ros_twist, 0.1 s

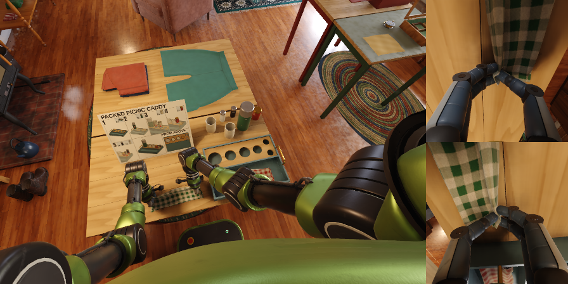R 380 10 796, 0 0 -100, 100 -2 0, 0, tips 0 -7 143, 12 8 145, -12 6 145. L 371 236 797, 0 0 -100, -100 2 0, 0, tips 0 7 143, 12 -6 145, -12 -7 144. Base. Camera 96 -14 1814, 45 -11 -89, -23 -97 0

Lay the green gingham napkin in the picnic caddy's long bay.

right_twist: {linear: {x: -0.005, y: 0.002, z: 0.005}, angular: {x: 0.00, y: 0.00, z: 0.00}}
right_gripper: {position: 0.000}
right_thumb: {thumb_x: 0.000, thumb_y: 0.000, thumb_z: 0.000}
right_index: {index_x: 0.000, index_y: 0.000, index_z: 0.000}
right_middle: {middle_x: 0.000, middle_y: 0.000, middle_z: 0.000}
left_twist: {linear: {x: -0.001, y: 0.003, z: 0.014}, angular: {x: 0.00, y: 0.00, z: 0.00}}
left_gripper: {position: 0.000}
left_thumb: {thumb_x: 0.000, thumb_y: 0.000, thumb_z: 0.000}
left_index: {index_x: 0.000, index_y: 0.000, index_z: 0.000}
left_middle: {middle_x: 0.000, middle_y: 0.000, middle_z: 0.000}
cmd_vel: {linear: {x: 0.000, y: 0.000}, angular: {z: 0.00}}
